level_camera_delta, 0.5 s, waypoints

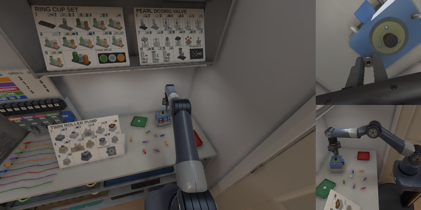R 96 636 724, 1 100 -1, -98 1 19, 18. Base. Camera 774, 0 62 78, 100 0 0

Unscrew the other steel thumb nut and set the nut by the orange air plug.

R500478499500502500490 B500500500
